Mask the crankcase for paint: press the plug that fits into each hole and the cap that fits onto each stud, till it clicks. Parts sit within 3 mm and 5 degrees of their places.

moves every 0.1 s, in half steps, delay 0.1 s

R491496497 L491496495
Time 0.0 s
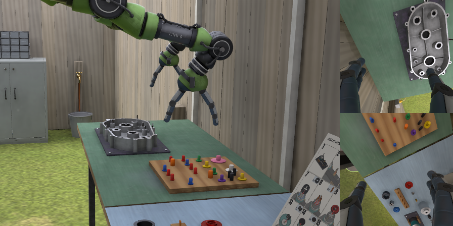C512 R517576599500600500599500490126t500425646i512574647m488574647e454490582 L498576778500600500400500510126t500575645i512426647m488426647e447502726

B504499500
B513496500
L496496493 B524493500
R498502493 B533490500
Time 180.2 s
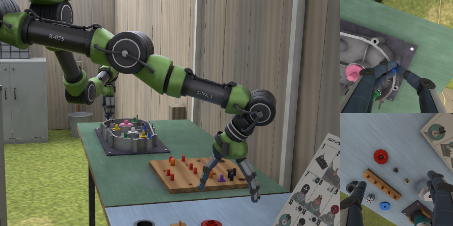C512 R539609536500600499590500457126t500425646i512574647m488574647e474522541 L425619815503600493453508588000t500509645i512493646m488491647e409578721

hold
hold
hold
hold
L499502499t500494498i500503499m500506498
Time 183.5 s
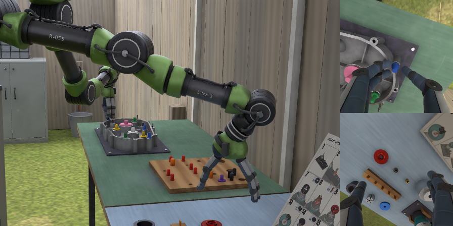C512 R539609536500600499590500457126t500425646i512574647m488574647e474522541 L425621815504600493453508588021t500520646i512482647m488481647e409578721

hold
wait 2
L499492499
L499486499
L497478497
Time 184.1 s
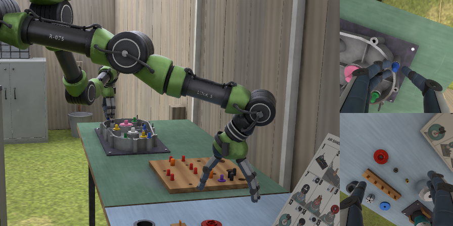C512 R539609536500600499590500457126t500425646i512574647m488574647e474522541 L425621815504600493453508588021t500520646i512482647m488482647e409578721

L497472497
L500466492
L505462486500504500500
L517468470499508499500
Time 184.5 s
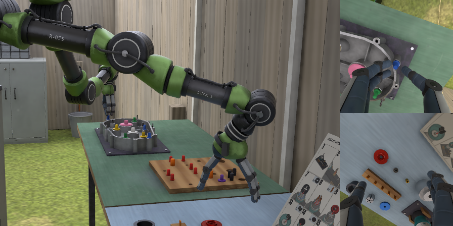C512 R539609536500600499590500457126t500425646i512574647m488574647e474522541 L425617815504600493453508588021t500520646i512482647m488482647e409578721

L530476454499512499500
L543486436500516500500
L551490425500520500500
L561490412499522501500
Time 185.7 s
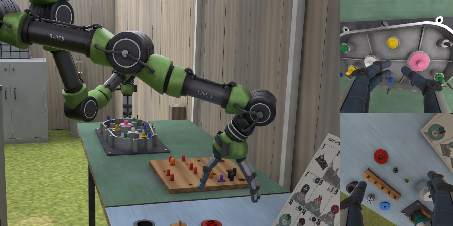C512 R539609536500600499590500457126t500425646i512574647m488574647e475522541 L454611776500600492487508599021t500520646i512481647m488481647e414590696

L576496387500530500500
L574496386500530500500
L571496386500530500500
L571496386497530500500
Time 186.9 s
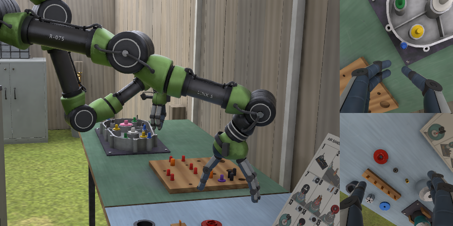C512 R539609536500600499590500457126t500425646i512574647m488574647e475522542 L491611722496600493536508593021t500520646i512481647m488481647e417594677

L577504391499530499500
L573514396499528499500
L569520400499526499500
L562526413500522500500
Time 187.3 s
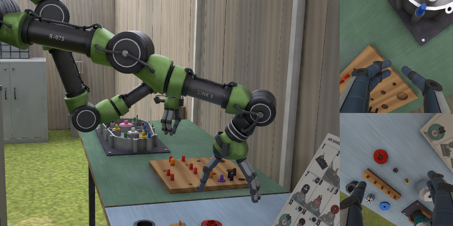C512 R539609536500600499590500457126t500425646i512574647m488574647e475522542 L504612704495600494551508585021t500520646i512481647m488481647e422593673

L554530425500520500500
L541540445499516499500
L527546462499510499500
L514550480499506499500
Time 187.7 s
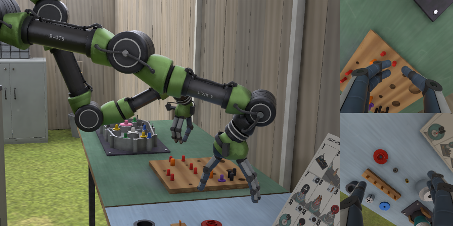C512 R539609536500600499590500457126t500425646i512574647m488574647e475522542 L514617691494600495561508579021t500520646i512481647m488481647e427591670

L504550490
L498544496
L497538497
L499530499
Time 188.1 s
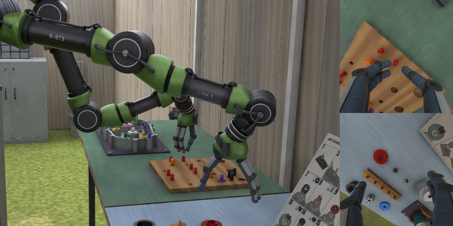C512 R539609536500600499590500457126t500425646i512574647m488574647e475522541 L516626689494600494563509577021t500520646i512481647m488481647e425592669

L497526500
L497520500
L497516500
L497510500
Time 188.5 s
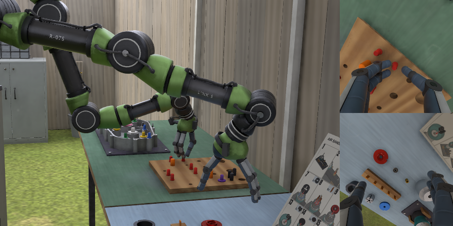C512 R539609536500600499590500457126t500425646i512574647m488574647e475522541 L516630689494600494563509577021t500520646i512481647m488481647e424592669

L497506500
hold
hold
hold
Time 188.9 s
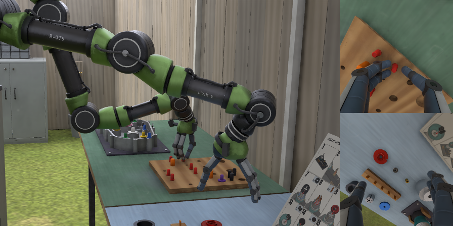C512 R539609536500600499590500457126t500425646i512574647m488574647e475522541 L516632689494600494563508577021t500520646i512481647m488481647e423592669

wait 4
L499500501
hold
hold
hold
L497498500t500495500i500504500m500505500
Li500505500
Lt500495500i500505500m500505500
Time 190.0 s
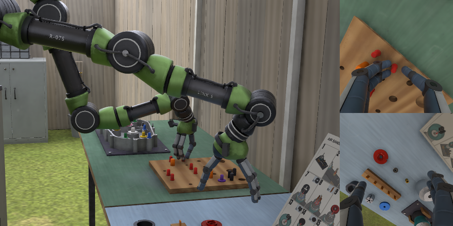C512 R539609536500600499590500457126t500425646i512574647m488574647e475522541 L516632689494600494563508577020t500519646i512481647m488482647e424592669

Lt500495500i500505500m500506500
Lt500495500i500505500m500505500
Lt500495500i500505500m500506500
Lt500495500i500505500m500506500
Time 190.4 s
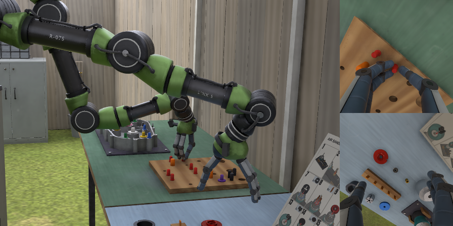C512 R539609536500600499590500457126t500425646i512574647m488574647e475522541 L516632689494600494563508577008t500512646i512487647m488488647e423592669

Lt500494500i500505500m500506500
Lt500500499i500506500m500501500
Lt500497498i500502499m500503498
Lt500495497i500503498m500505497
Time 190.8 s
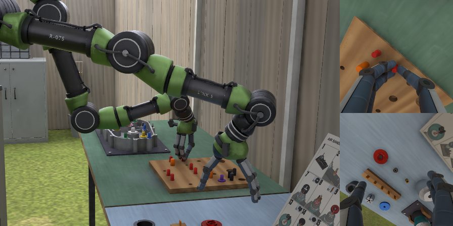C512 R539609536500600499590500457126t500425646i512574647m488574647e475522541 L516632689494600494563508577001t500509647i512491647m488491648e423592669

Li500501498
Lm500504499
Li500502499
Lt500496499
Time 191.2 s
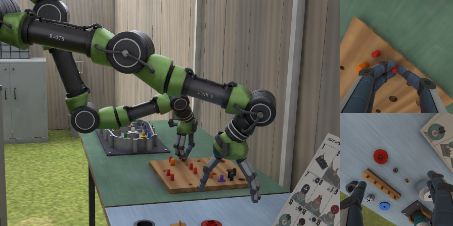C512 R539609536500600499590500457126t500425646i512574647m488574647e475522541 L516632689494600494563508577000t500509645i512491646m488492647e423592669

L497494500
L497488500
L497480500
L497476500
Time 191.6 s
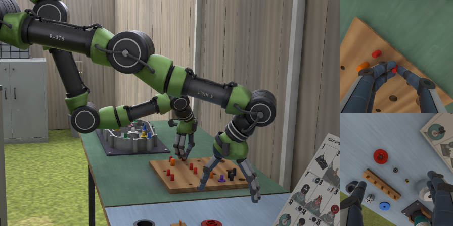C512 R539609536500600499590500457126t500425646i512574647m488574647e475522541 L516632689494600494563508577001t500509646i512491647m488492647e423592669

L497468500
L497460500
L496450504
L493442510500498500500
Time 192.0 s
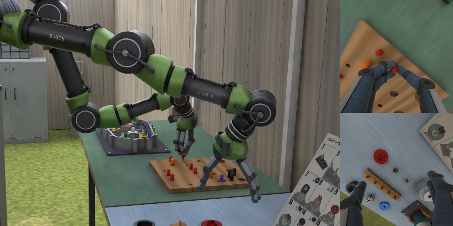C512 R539609536500600499590500457126t500425646i512574647m488574647e475522541 L516627689494600494563508577001t500509646i512491647m488492647e424592669

L484436523500494500500
L473436540500490500500
L462442563500486500500
L453452585500480500500
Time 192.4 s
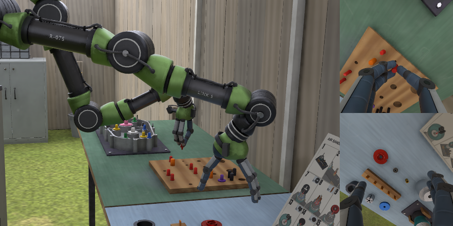C512 R539609536500600500590500457126t500425646i512574647m488574647e475522541 L514618692494600494561508579000t500509646i512491646m488492647e426592670

L446462598501478501500
L441472604501474501500
L437480608501474501500
L434486614500472500500
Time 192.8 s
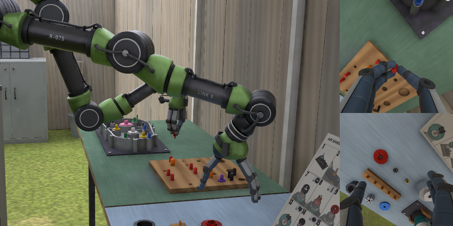C512 R539609536500600500590500457126t500425646i512574647m488574647e475522541 L506611706495600493552508585000t500509646i512491646m488492647e425592674

L433490618500474500500
L434492619500472500500
L434494619501472501500
L436496621501472501500
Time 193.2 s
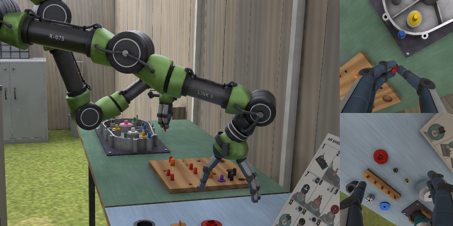C512 R539609536500600500590500457126t500425646i512574647m488574647e475522541 L496609725496600492538509592000t500509646i512491646m488492647e422592680

L437498619501474501500
L437498619501474501500
L437498617503474500500
L434498617503472500500
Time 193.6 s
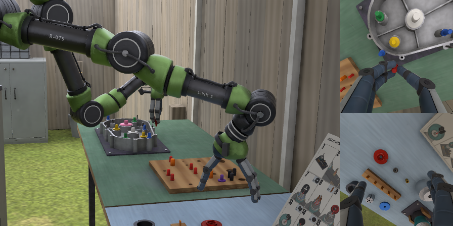C512 R539609536500600499590500457126t500425646i512574647m488574647e475522541 L486609745497600492523509597000t500509646i512491646m488492647e422591686

L434500617503472500500
L433500618501472501500
L433500618501472501500
L431500617501472501500
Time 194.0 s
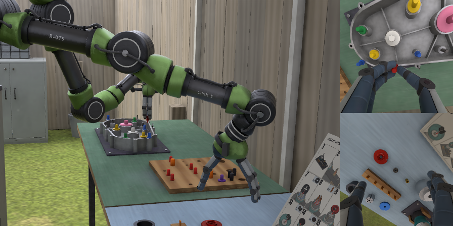C512 R539609536500600499590500457126t500425646i512574647m488574647e475522541 L475609764498600492508508599000t500509646i512491646m488492647e421589694

L430498615503472500500t500496498i500503499
L427496613503474500500m500505498
L427494613503474500500
L430496613503474500500
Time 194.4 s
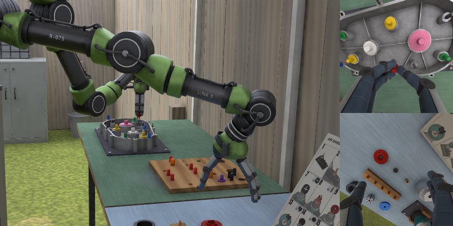C512 R539609536500600499590500457126t500425646i512574647m488574647e475522541 L464609784499600492492508599000t500509645i512491646m488492647e421585705

L437498614503472500500
L441500612501474499500
L447500604500476500500
L449500592501478501500
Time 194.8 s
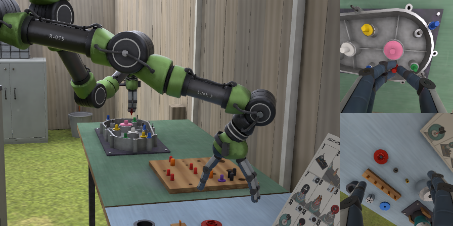C512 R539609536500600499590500457126t500425646i512574647m488574647e475522541 L454609802501600492477508597000t500509645i512491646m488492647e420578716

L453502579501482501500
L458504568503484500500
L465506558503486500500
L472508550503488500500
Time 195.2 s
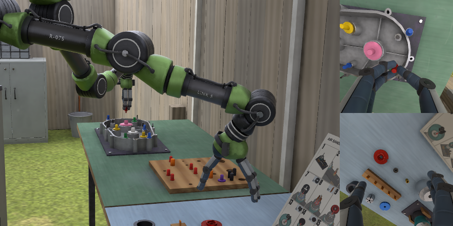C512 R539609536500600499590500457126t500425646i512574647m488574647e475522541 L447610817501600492467508594000t500509645i512491646m488492647e419571727

L479510540503490500500
L481514529
L486516517500496500500
L493516507
